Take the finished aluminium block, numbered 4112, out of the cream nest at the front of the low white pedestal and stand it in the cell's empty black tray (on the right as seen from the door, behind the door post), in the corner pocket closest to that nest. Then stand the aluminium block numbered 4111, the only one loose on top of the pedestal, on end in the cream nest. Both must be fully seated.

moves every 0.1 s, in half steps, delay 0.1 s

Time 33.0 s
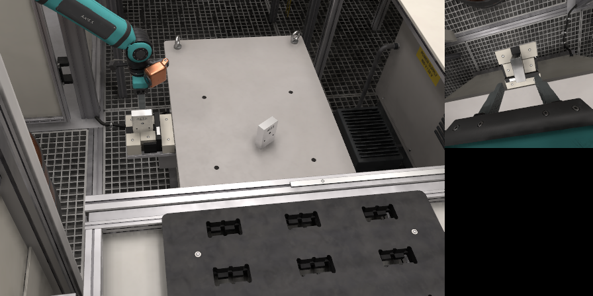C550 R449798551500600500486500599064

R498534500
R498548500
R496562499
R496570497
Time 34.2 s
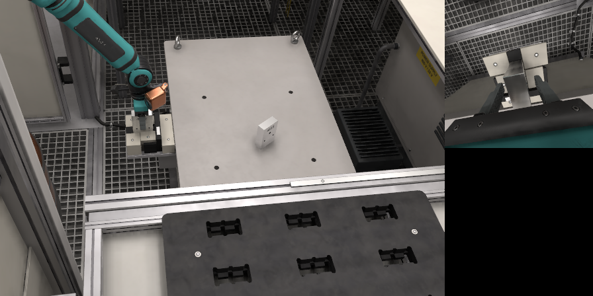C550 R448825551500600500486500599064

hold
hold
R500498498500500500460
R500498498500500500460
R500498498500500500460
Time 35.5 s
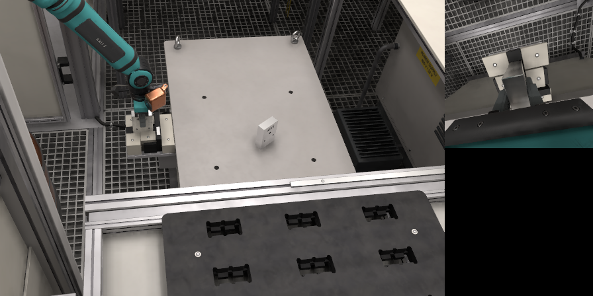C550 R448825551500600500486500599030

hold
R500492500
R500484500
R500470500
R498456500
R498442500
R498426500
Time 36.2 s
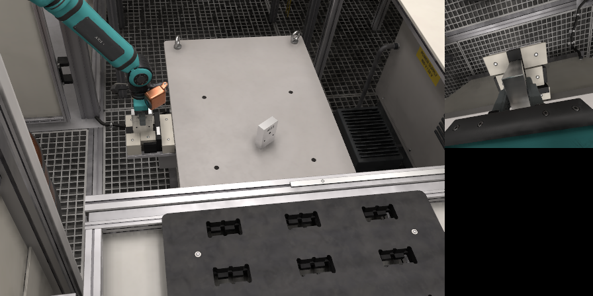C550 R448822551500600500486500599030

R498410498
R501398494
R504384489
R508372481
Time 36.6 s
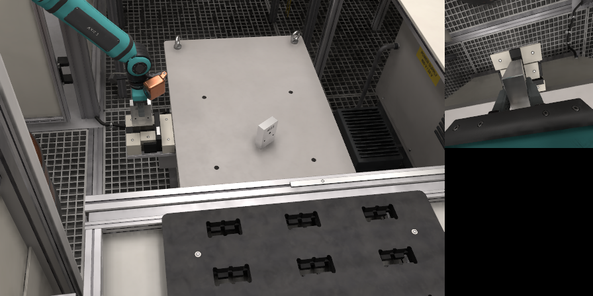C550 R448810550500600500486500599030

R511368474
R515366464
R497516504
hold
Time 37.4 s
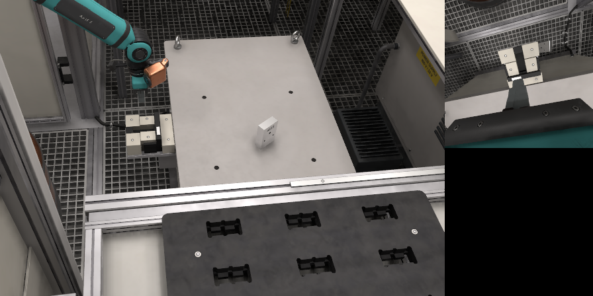C550 R449796549500600500486500599000

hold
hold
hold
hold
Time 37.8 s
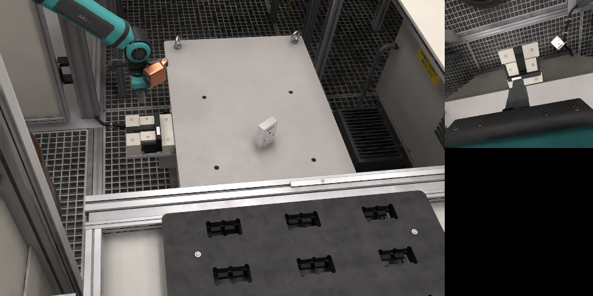C550 R449796549500600500486500599000

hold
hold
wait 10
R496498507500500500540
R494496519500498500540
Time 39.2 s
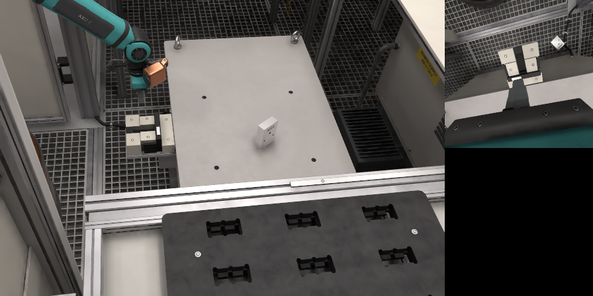C550 R449796549500600500486500599000

R490496541500498500540
R484496558500496500540
R478500579500494500540
R473502597500490500540
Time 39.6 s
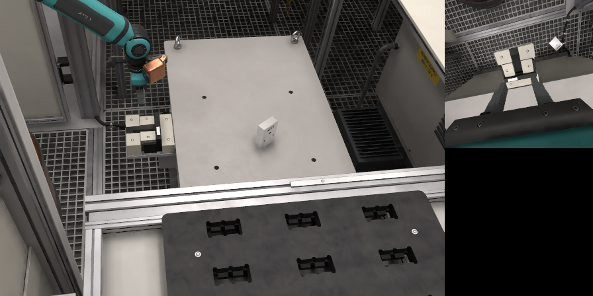C550 R448796554500600500485500599058

R470508612502484500522
R468514620502480500500
R466524622502474500500
R466532620500472500500
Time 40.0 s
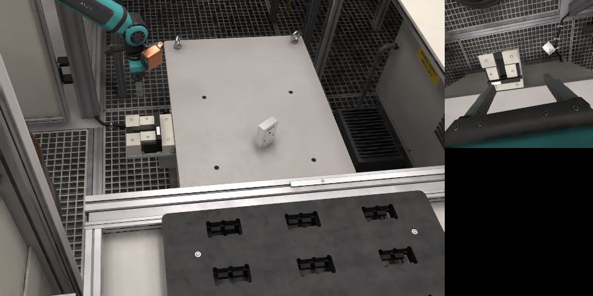C550 R444797571500600499477501597100

R467544616502468500500
R468552612502468500500
R471566604502466500500
R472574599502466500500
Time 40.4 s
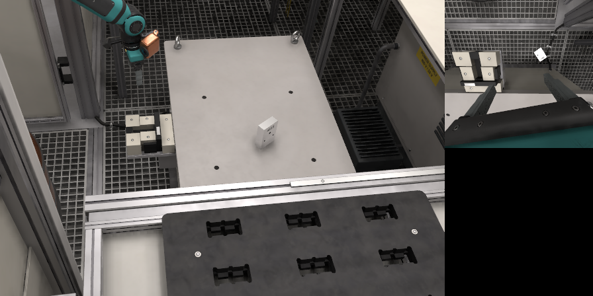C550 R439804591500600499461501592100

R476586591502466498500
R477594583502466500500
R481602574502468500500
R485608566502472500500
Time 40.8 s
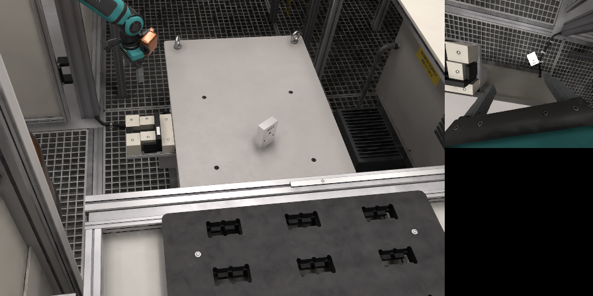C550 R435818607500600499444501583100

R486612558502476500500
R490614553502478498500
R493618546502484498500
R494620542502488498500
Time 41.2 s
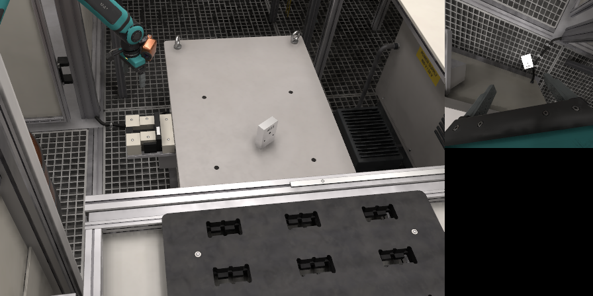C550 R433836617500600499432500574100

R495624536
R495624534
R498624530
R499624526500500500500
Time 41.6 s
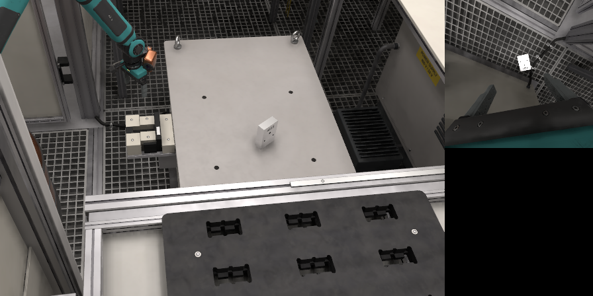C550 R432857624500600500428500570100

R502626523
R502626521
R503626517
R505626517
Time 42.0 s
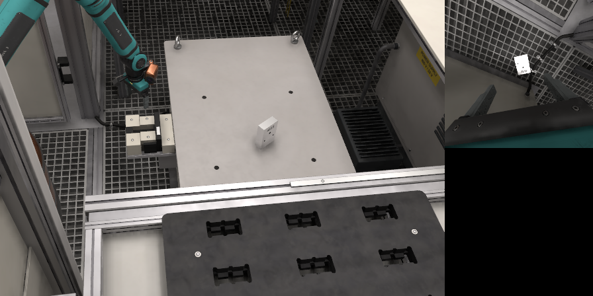C550 R432878628500600499428500570100

R506626513
R507626514
R506622509
R507614507
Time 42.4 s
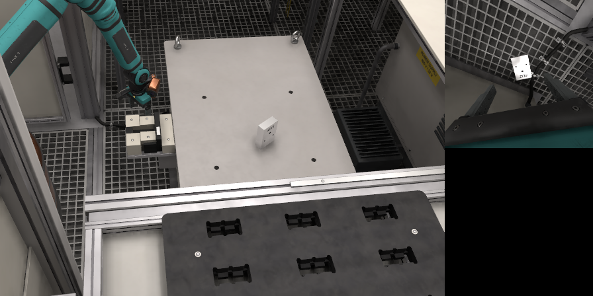C550 R433900631500600499429500570100

R505598505
R505580505
R504556503
R504538503
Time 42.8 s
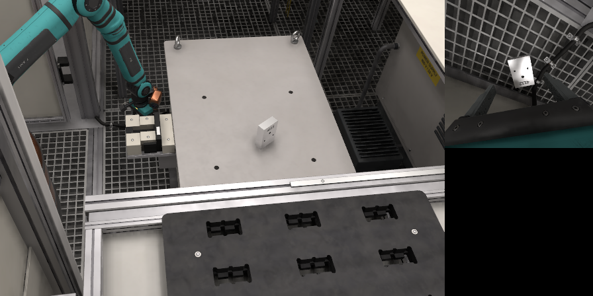C550 R434918632500600499428500570100

hold
R502506500
hold
hold
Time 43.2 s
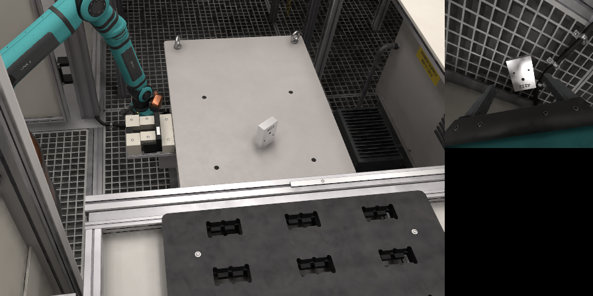C550 R435923633500600500428500570100

hold
R501506504500500500488
R504514511
R507530518
R506540520
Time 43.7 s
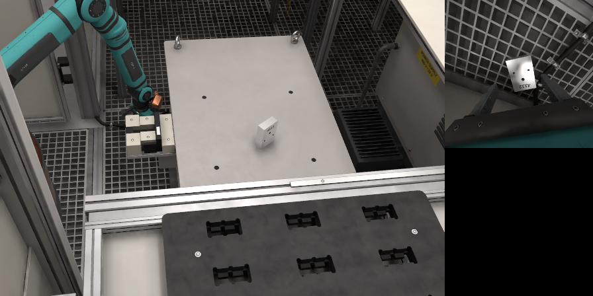C550 R435924633500600500428500570088

R507552518
R506560513
R504564509
R503564505
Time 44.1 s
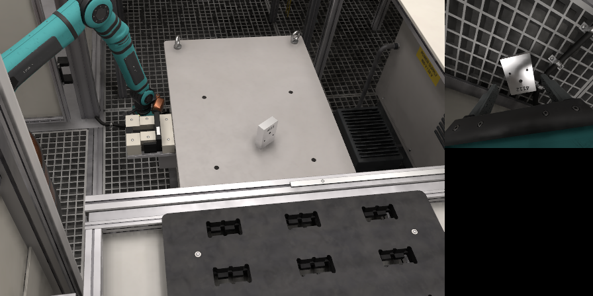C550 R436932636500600499428500570088

R502556502
R500546500
R500534500
R500524500
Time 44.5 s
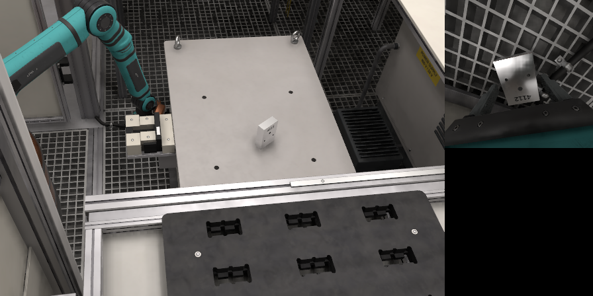C550 R437942637500600499428500570088

R500516502
R500510500
hold
hold
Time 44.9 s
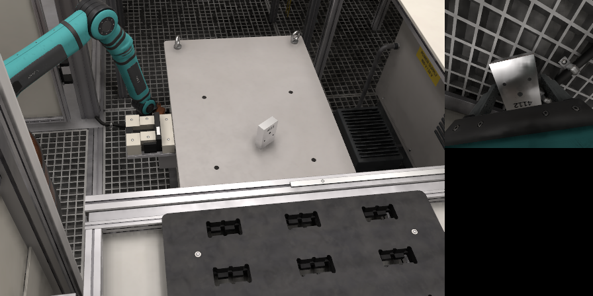C550 R437946637500600500428500570088

R500498500
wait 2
R500496500500500500460
R500496500500500500460
R500496500500500500460
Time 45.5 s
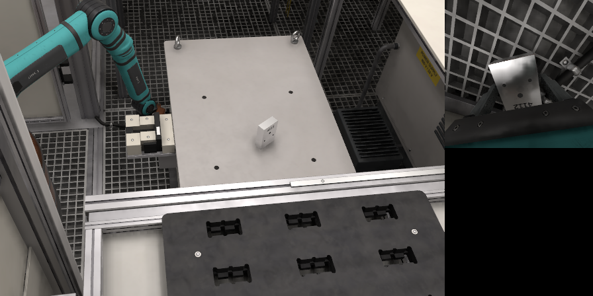C550 R437947637500600500428500570084

R500496500500500500490
R500496500500500500490
R500496500500500500490
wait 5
R500494500
R500490500
R500488500
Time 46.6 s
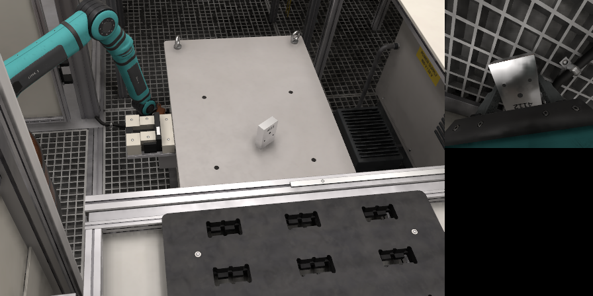C550 R437947637500600500428500570072

R500484500
R500482500
R500482500
R500482500
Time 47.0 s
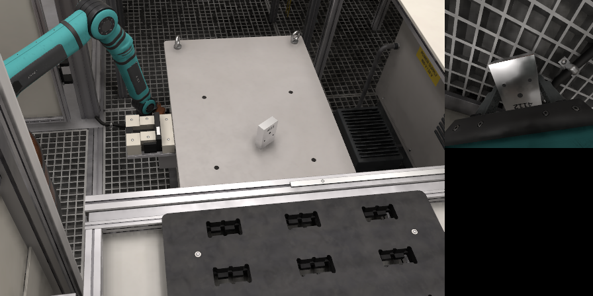C550 R437945637500600499428500570072

R500482500
hold
hold
hold
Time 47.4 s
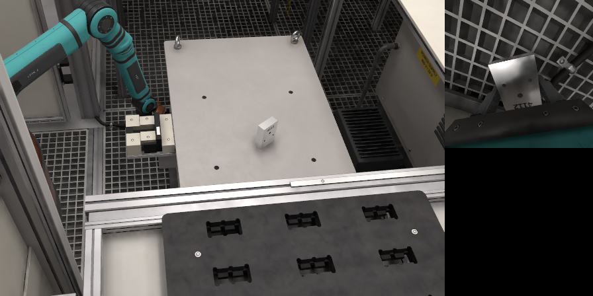C550 R436944637500600499428500570072

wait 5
R500486500
R500478500502498500500
R498462500
R498450498
R495434493
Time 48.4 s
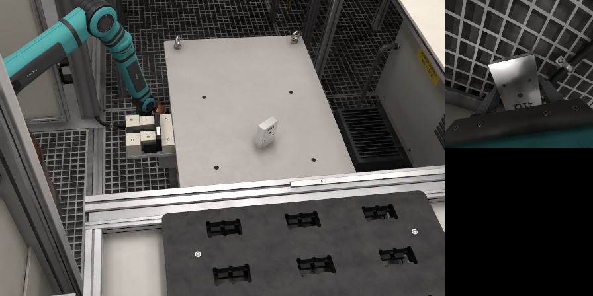C550 R436942637500600500428500569072

R494422491
R494410487503500496500
R495404485505500493500
R495402485510502490500
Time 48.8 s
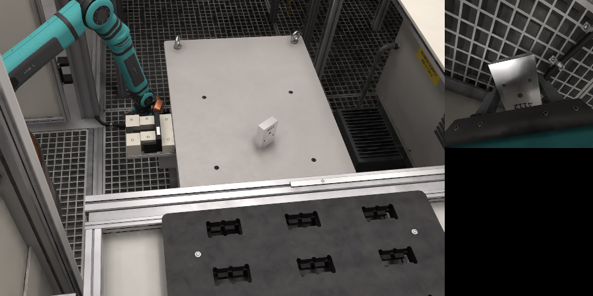C550 R436931635500600501428500569072

R495402485513502486500
R495402485520502482500
R497402485523500476500
R499400485528500473500
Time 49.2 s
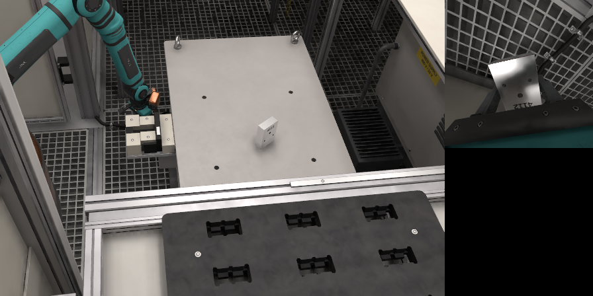C550 R435916633508599508429500570072

R500400488530502471500
R500400488530502471500
R502400490532502472500
R502398492531502469500
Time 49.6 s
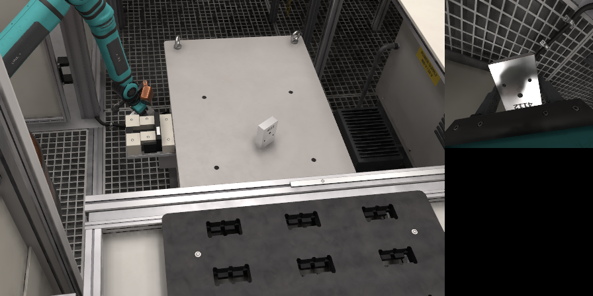C550 R435900631524594524429500570072

R502398492532500470500
R501396494531500469500
R504396493531500469500
R505396495531502469500
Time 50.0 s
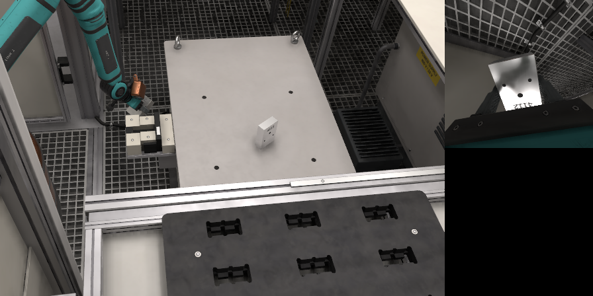C550 R435884630539583539429500571072

R507394495533502468500
R509394496532502470500
R511392496533502468500
R513394496531502469500
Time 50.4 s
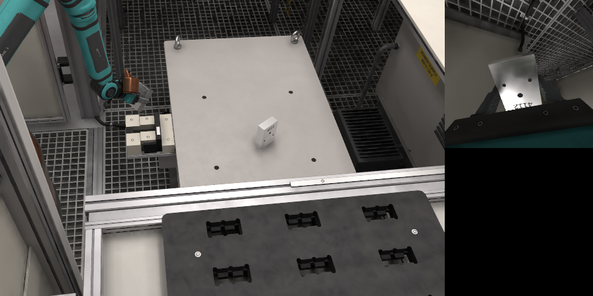C550 R437867629553567552430500571072

R515394497531502467500
R519394498531502467500
R523394498533502468500
R527394499533502468500
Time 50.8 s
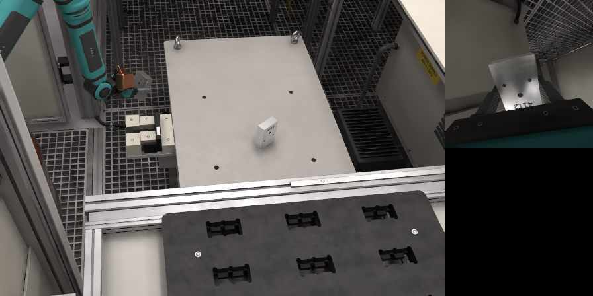C550 R439850629564546561431500572072

R531396500531504467500
R537398499531504467500
R543400500529504469500
R548406503525504474500
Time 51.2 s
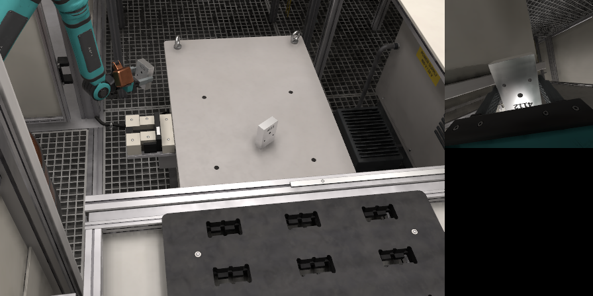C550 R444834629572523566432500574072

R554412507521504478500
R561420510516506483500
R571430510511506486500
R577444513508506491500
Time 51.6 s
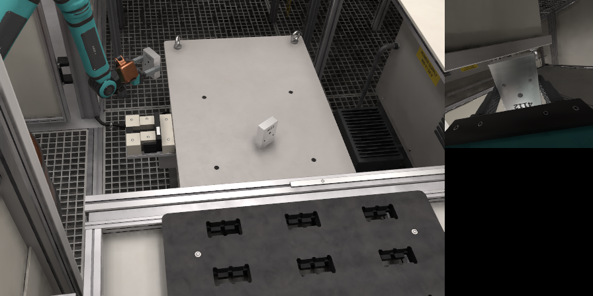C550 R453820630575505566434500575072

R582458516505506495500
R582476520502506498500
R577490521
R568500519500504500500
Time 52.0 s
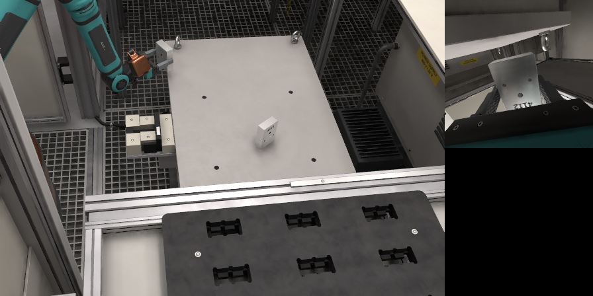C550 R466813632577500564436500577072

R554506517
R538508512
R525504507500502498500
hold
